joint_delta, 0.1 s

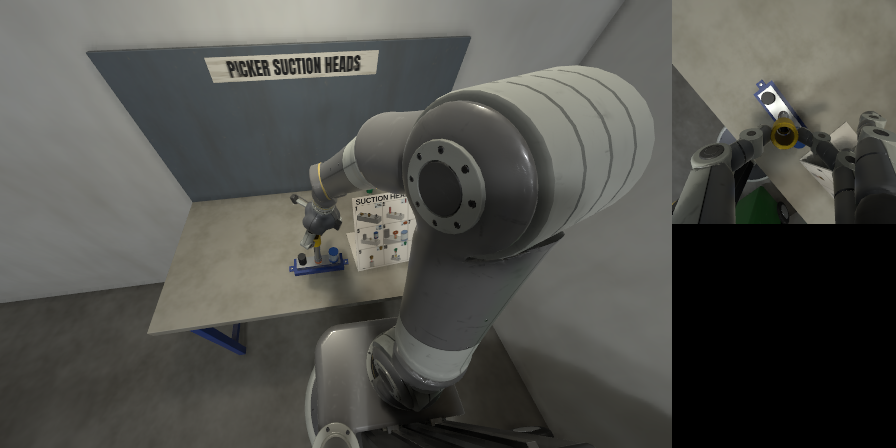R joints -24 4 -6 131 2 41 36, 453 162 204, 13 17 -98, 78 -62 0, 30, tips 0 -27 176, 30 106 172, 0 26 178, -30 95 177. Torso joints 776. Base. Head -7 52. Camera 15 148 819, 62 -8 -78, -12 -99 0

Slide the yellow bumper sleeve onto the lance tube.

R501507501503508489498485t500507498i500503497m500488496r500500500 B500500500
